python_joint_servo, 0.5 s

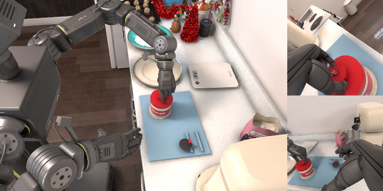R joints 50 87 -16 140 -80 55 -101, 380 -175 285, 6 76 -65, 100 -5 4, 81, tips 13 -10 103, 18 89 104, 3 90 105, -11 90 102, -24 88 86. L joints 105 41 -107 92 128 -56 -49, 520 93 111, 1 0 -100, -4 100 0, 20, tips 15 -16 104, 12 -61 105, 6 -36 57, -8 -34 52, -17 -33 47. Torso joints 706. Base. Camera 439 -471 784, 1 64 -77, 100 -1 0
right.servo_j([0.877, 1.522, -0.281, 2.441, -1.401, 0.954, -1.771])
right.gripper.move(0.081)
right.move_thumb(0.013, -0.010, 0.103)
right.move_index(0.018, 0.089, 0.104)
right.move_middle(0.003, 0.090, 0.105)
right.move_ring(-0.011, 0.090, 0.102)
right.move_little(-0.024, 0.088, 0.086)
left.servo_j([1.840, 0.715, -1.860, 1.605, 2.240, -0.971, -0.853])
left.gripper.move(0.020)
left.move_thumb(0.015, -0.016, 0.104)
left.move_index(0.012, -0.061, 0.105)
left.move_middle(0.006, -0.036, 0.057)
left.move_ring(-0.008, -0.034, 0.052)
left.move_little(-0.017, -0.033, 0.047)
torso.move(0.706)
base.move(0.000, 0.000, 0.000)

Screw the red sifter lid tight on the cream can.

right.servo_j([0.885, 1.507, -0.279, 2.440, -1.406, 0.971, -1.764])
left.servo_j([1.711, 0.580, -1.723, 1.346, 2.337, -1.363, -1.373])
left.gripper.move(0.004)
left.move_thumb(0.015, -0.040, 0.097)
left.move_index(0.016, -0.037, 0.097)
left.move_middle(0.006, -0.036, 0.053)
left.move_ring(-0.008, -0.034, 0.050)
left.move_little(-0.018, -0.033, 0.044)
torso.move(0.705)
